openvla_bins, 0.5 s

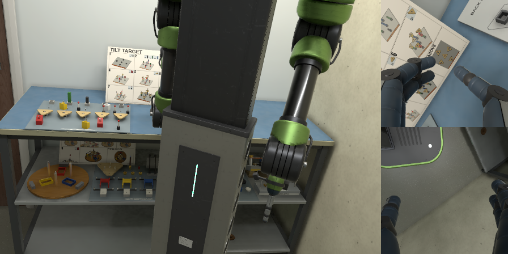R 302 295 1242, -4 81 59, 37 -53 76, 126, tips 0 -75 146, 12 74 147, -12 74 147. L -74 -212 1642, -7 22 97, 43 88 -17, 27, tips 0 22 146, 12 -21 146, -12 -21 146. Base. Camera 1509, 12 -90 -42

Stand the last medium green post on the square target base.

128 128 128 128 128 128 255 128 128 128 128 128 128 128 128 128 66 130 115 132 113 200 53 128 128 128 128 128 128 128 128 128 128 128 128
